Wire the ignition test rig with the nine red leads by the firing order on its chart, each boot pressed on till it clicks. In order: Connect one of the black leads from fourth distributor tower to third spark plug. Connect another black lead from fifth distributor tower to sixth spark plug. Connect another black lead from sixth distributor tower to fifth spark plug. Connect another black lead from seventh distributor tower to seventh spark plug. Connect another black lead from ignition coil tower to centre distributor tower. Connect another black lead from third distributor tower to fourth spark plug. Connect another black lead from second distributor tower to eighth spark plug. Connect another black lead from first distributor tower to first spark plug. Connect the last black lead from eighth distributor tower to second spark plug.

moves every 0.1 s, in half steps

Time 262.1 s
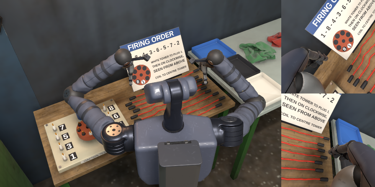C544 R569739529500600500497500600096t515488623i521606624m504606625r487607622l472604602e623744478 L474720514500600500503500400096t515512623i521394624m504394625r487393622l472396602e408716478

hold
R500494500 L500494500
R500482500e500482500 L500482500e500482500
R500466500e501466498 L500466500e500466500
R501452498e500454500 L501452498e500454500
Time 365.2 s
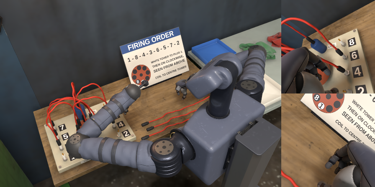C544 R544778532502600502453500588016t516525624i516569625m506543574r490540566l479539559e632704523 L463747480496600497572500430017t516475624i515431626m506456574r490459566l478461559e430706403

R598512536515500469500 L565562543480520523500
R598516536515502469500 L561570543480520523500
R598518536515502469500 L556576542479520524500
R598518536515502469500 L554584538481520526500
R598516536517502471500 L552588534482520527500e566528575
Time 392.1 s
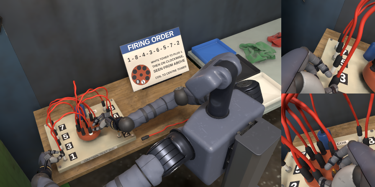C544 R426766471422561489486500599008t516532624i516566625m507545562r490544556l478542551e536737490 L384772436544560567583502444009t517470623i515436625m507455562r490457555l478458551e439722341

R587480521503502485500t499492500i499503500m500499506r500497504l501498505 L520470477488504507500m500501507r500502506l501503503e505462470
R597490524503500478500m499500507r500498507l500499504 L533474486486506510500t499504501m499501506r500501504l501501504
R598498526503500473500t499497501m499500506r500500504l501498504e546492554 L545478497483506511500t499502501m499500506r500503504l501502504
R598504529505502470500m500500502r500500502l501499504e543488548 L554482505482506512500m500500502r500501505l501500505
R598504534505502467500m500500502r500500502l501499504e541486544 L560484511481506514500t499500500m500500502
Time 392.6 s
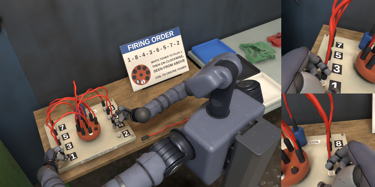C544 R453765478437577492487500599017t515525624i515569625m506544570r490541562l479539557e549735504 L395767434541573555580501440017t516475624i515431626m506456570r490460563l479461558e440707334

R594504539503502466500i500500501m500500502e540484541 L564486516481508514500m500500502r500499503
R590508538504504464500r500500502e538484537 L564490526481508514500r500500502l500500501
R589512535504504464500m500500502r500500502e537486532 L563492535481508514500m500500502
R590514538504504464500m500500502e539488531 L564492540480510516500m500500502
R594516543504504464500m500500502r500499501e544488532 L567490544479510517500m500500502
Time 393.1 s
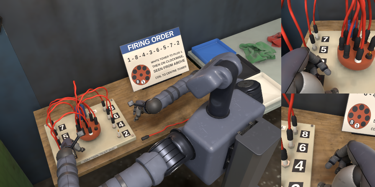C544 R479768489464593497490499600017t515525625i515569626m506543573r490541565l479539559e560732514 L413765442533587537574500433016t515475624i515431626m506456573r490460566l479461559e440703333

R592520549504504462500r500499501e545488530 L571490545481508518500
R590524552502504461500e546486528 L573490546481506518500
R586522555502504461500e541464532 L573492546481506518500
R586522555502504461500e536440536 L570496546482508519500
R585522556503504463500e530424534 L570498546482508519500
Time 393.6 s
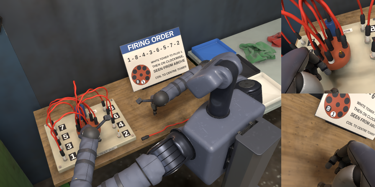C544 R504775503498600500494500600017t515525625i515569626m506543574r490540566l479539559e571724523 L431763453519596520570501428016t515475624i515431626m506456574r490460566l479461559e437718343

R582524557503504463500e526422529 L571496545481508518500
R582524561501504462500e523426523 L572494543480508520500
R582524561500502464500e529446517 L573494541481508521500
R583524560500500467500e537472513 L574498540481508521500
R585524556502498468500 L576500541481508521500
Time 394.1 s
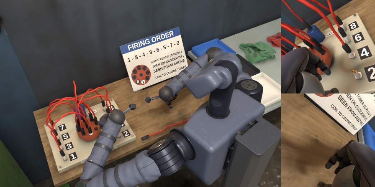C544 R528781519531595502495500600017t515525625i515569626m506543574r490540566l479539559e580708529 L451762464501600502564501423016t515475624i515431626m506456574r490460566l479461559e435735369

R589522547502496468500 L576504538481510521500
R589520535503494471500 L573510534482510524500e516518609
R594516524502492475500 L568518528482510524500
R600512519503488478500e562488505 L564526526483510522500
R604510514502484482500e571486501 L567536523485510523500
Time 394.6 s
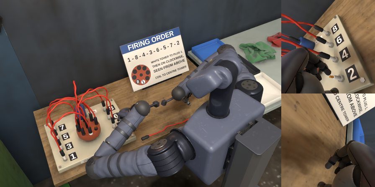C544 R555785528552585507487500599017t515525625i515569626m506543574r490540566l479539559e595706531 L469767472479597486557501418016t515475624i515431626m506456574r490460566l479461559e440741398

R604508506502482487500e584494496 L570542518485510523500
R605506500502478489500e600496490 L568546514485510523500e536506572
R606504499502476494500 L563550510485512523500e519468580
R597504495501476498500e622500468 L554556505488510521500e512450580
R585504491501478498500e629514451 L547558502490508519500e522462572
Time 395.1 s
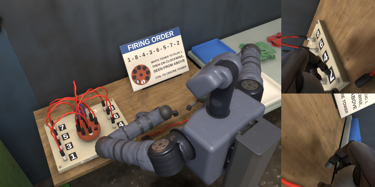C544 R583787528555581520466500594017t515525625i515569626m506543574r490540566l479539559e624704527 L484780475457587477548501413016t515475624i515431626m506456574r490460566l479461559e448738419

R574508489500480500500e616514445 L540556500490508515500e531488554
R560512489500484500500e595506448 L533550500492508512500e532506535
R540514490500488500500e561506462 L519540501496504507500e524512518
R522516496500492500500e534504477 L509530501498502503500
R510512499e517502489 L503518499
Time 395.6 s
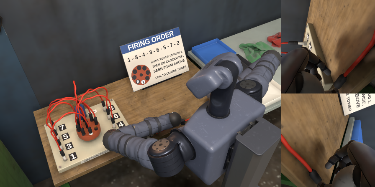C544 R594790527552581526455500589017t515525625i515569626m506543574r490540566l479539559e645707515 L490791475448582475544501410016t515475624i515431626m506456574r490460566l479461559e455738428

Re504500498
hold
L500500500
hold
R500506500 L500506500
R502514501 L502512501
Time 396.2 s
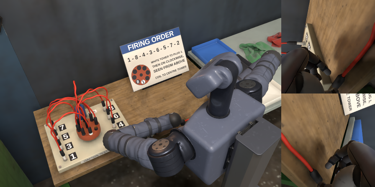C544 R595791527552582526455500589017t515525625i515569626m506543574r490540566l479539559e645707515 L490792475448582475544500410016t515475624i515431626m506456574r490460566l479461559e456738428

R502522501500502500500e497516501 L502518501
R502526501e498520499 L502522501
R503522499e497518498 L501520498
R501516498e498512499 L501514498
R501510498 L501508498
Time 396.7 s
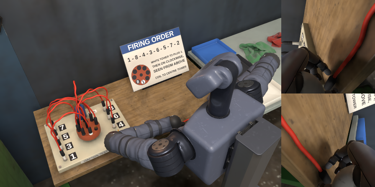C544 R595797527552581525456500590017t515525625i515569626m506543574r490540566l479539559e644711515 L491797475448582475544500410016t515475624i515431626m506456574r490460566l479461559e457741428

L500502500
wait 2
Rt500506500i500493500 L498500499t500496500i500506499
R501500498 L499500497i500506500
Rt500506500i500492500 Lt500496500i500506500
Rt500505500i501492500 Lt500496500i500505500
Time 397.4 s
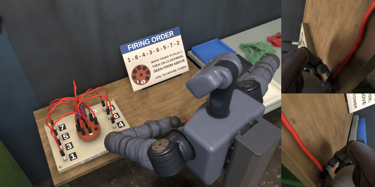C544 R595797527552582526456500590008t515530625i515563626m506543574r490540566l479539559e645712515 L491797475448582475544500410010t515471624i515436626m506456574r490460566l479461559e457741427

Rt500505500i501492500 Lt500496500i501506500
Rt501508498i502489497 Lt500496500i501506500
R500500500499500502500t503525490i505473487m500500498r500500498l500501498 L500498500t501492498i502510497
R498490503497500505500t505539480i508461476m500500497r500500497l501500497 L501488498503500495500t503475490i505525488m500500497r500500497l500500498
R493478510495498511500t506543475i509458472m500500497r500500497l501500497 L500470500505498489500t505463481i508536478
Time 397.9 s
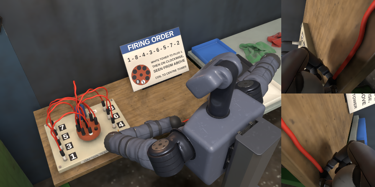C544 R595796527551583525456500590004t515532624i517558626m506544572r490540564l479539557e646711514 L491796475450583476544501410005t515468624i516442625m506456573r490460565l479461559e456741427

R482464527493496517500t505537481i507465479m500500497r500500497l501501497 L496450499508494484500t504470487i506528486m500500497r500500497l501500497
R471454543488496521500t504529487i505471485m500500497r500500497l501500498 L493436500512490479500t502478492i504520491m500500497r500500497
R459452559485494526500t503520492i504477490m500500497r500500497l500500498 L489430502515486474500t502481493i503518492m500500497r500500497l501499498e466478475
R449454569486490529500t503520493i504479491m500500497r500500497l500500498 L485432504516482472500m500500497r500500497l500500498
R441456567486490529500t504523492i504477490m500500497l500500498 L481438504518480473500m500500497r500500497l500500498
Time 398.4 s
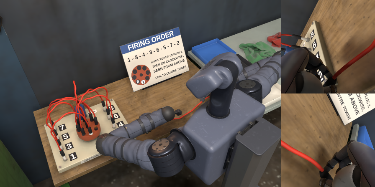C544 R585786539531593517451500587004t514532624i517559626m506544567r490540560l479539554e655703507 L489780476470594482554501416004t514468624i516441625m507456568r490460560l479460555e448736421

R436460556484490528500t504527489i503473487m500500497r500501497l500501498 L477446502518480473500t504478492i504521491m500500497l500500498
R429462542484488528500t506532486i503469484m500500497 L474456502519480474500t503480493i503519492m500500497r500499498l500499498
R422466530484488528500t506525490i502476489m500500497l500501499 L473464504518480476500m500500497l500499498
R419472521485490526500t506521492i502480491m500501498r500501499l500501499 L470472506520478477500m500499498r499499498
R417476512483490525500i503480492 L468478505522478478500m500499498r499499499l500499499e478498454
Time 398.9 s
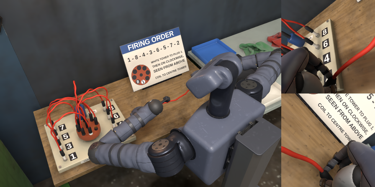C544 R565776550506600504443500582004t514532624i516558626m507544563r490541557l478541551e651702511 L483769477496600497569501428005t515468624i516441625m507456564r490459557l479459552e442736410

R417476505482490524500r499501499l500501499 L463486502523478479500
R418476496482490524500r499502499l500501500e464494529 L460490500523478479500r500498499
R416474490482488524500 L461494498525478481500
R415474484482488524500 L461496501525478483500
R413478479480490523500 L460500500525476483500
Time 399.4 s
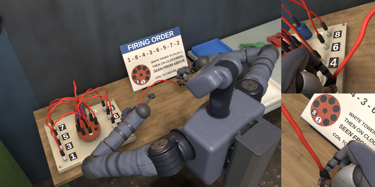C544 R541770548484598486434500575005t517532624i516559626m507545563r490543556l478542551e641701519 L474766478513597520583501444005t515468624i516441625m507455562r490457556l478458551e437737394

R413482476480490523500 L457502496525476483500
R415486472480488523500t501520492i504479491 L456502495526476486500
R416488468481488521500 L454502493527476489500
R419488463480488520500e447508522 L451502494525474491500
R419486459481490518500e445504521 L450500493525472491500
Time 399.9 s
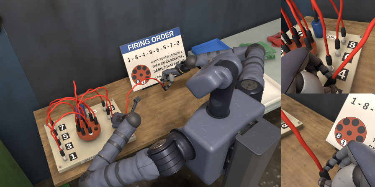C544 R517765538468588465426500568005t517532624i517559626m507545563r490543556l478542551e627703525 L461766478517587546594501465005t515468624i516441625m507455562r490457556l478458551e437739379

R422486458482490517500t501521493 L451494491524472492500e502498458
R426488456482488517500 L452488490523472494500e502496465
R431486449483488515500 L451484491521470497500e504500476
R435486442484488513500 L449482490520466499500e504504486
R437484436485488512500 L451480487517464499500
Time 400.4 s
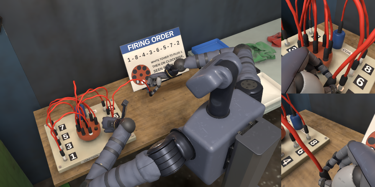C544 R496761524461576447419500559005t516532624i517559626m507545563r490543556l478542551e613707529 L447762477504574567600500493005t515468624i516441625m507455562r490457556l478458551e437739370

R438486435486488510500 L452478485514464500500
R439480433487488508500 L457478486513466502500
R440476434488486507500 L460480488513464502500t504480493i503518493
R440476434490486508500 L463486490511464502500
R440478434490488508500 L465492491509464504500t504478492i504520492
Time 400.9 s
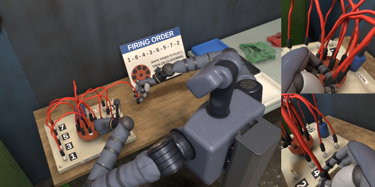C544 R480755506464566434413500548005t516532624i517559626m507545563r490543556l478542551e598712530 L434757473480565573597500526005t515468624i516441625m507455562r490457556l478458551e439743372

R440484434489488505500e436508496 L471498497509462504500t504474490i505525489e509518537
R439490433491490503500 L476500501509462504500t503478492i503521491
R439502433492492504500 L481500507507462504500t503480493i502520492
R442516435495492504500 L485502512505462503500t503481493i504519492
R446530440496494502500t503521492 L490506515505464503500t503477491i504523490e530530560
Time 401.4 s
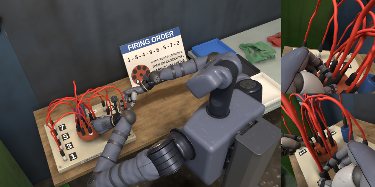C544 R463754487468559426408500540005t516532624i517559626m507545563r490543556l478542551e580716527 L427756474453559566581500558005t516468624i516441625m507455562r490457556l478458551e443749385

R452540446497496501500 L494508516503468502500t503481493i503519492e530528556
R461546455499496502500 L498512513503476502500i500520492e542538545
R470544466 L499516509502482501500e554550531
R483538479 L499522504500488500500t503479492i503522491e548542518
R494530491t502521493 L499520502499494502500t502480493i504521492e529524507
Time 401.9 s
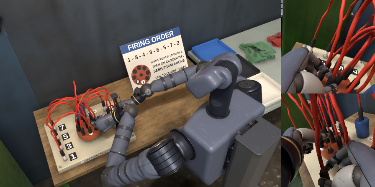C544 R454765476470558424407500537005t517532624i517559626m507545563r490543556l478542551e568724521 L425760476440557556568499574005t517467624i516440625m507455562r490457556l478458551e455759395

R499518497500500500500 L500512500t502482494i504520492e513510502
hold
L500500500
hold
hold
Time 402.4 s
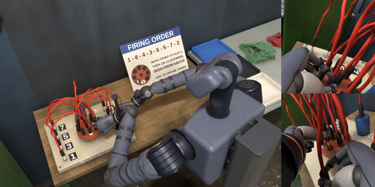C544 R454768476470557424407500537005t517532624i517559626m507545563r490543556l478542551e568726521 L425762476439557555567500574005t517467624i519441626m507455562r490457556l478458551e457760395

hold
hold
R500500500504500498500 L500500500498498499500
R498502499509500497500 L500502500497498498500e511508505
R499504497512500496500 L500504500497500498500e516512501
R501504498515500496500e481450507 L499506497495500497500e514510500
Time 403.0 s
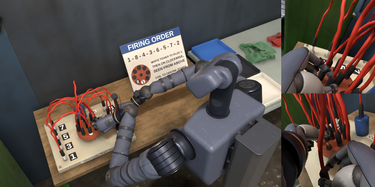C544 R454769476471562427407500537005t517532624i517559626m507545563r490543556l478542551e566721522 L425762476439559554567501575005t517467624i519441626m507455562r490457556l478458551e458762396

R500502500512500496500 Le512508501
R500502500509500497500 L499502497498500499500
L501502498498500499500e507506500
Lt503481493e506506502
hold
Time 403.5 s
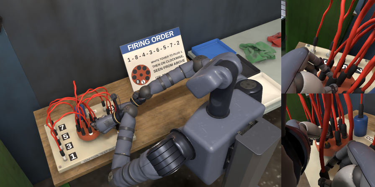C544 R454769476472568432407499537005t517532624i517559626m507545563r490543556l478542551e563715522 L425763476440561552567501575005t517467624i519441626m507455562r490457556l478458551e461763396

hold
R499502497507500497500 L500498500499500497500
R498506496513500494500e481466497 L502500501498500496500e513506506
R498510496511500498500t503524491i502477490 L500506500e519512503
R501516498t503521492i502480492 L500516500498500499500e520514499
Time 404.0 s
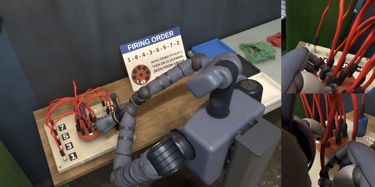C544 R453771476474572436407499537005t517532624i519559626m507545563r490543556l478542551e561711522 L425764476441562552567501575004t517467624i519440626m507455562r490457556l478458551e463765397

R504520498i500479491 L501516503e518512498
R501520498 L502516504t504482494e520512499
R502524497t503523491i504477490 L501520503e521514497
R504530498t502527489i505473488 L499528502t504478491i502525488e522514496
R504532498t502531486i506469484 L501530503t503473489i502529486e521514494
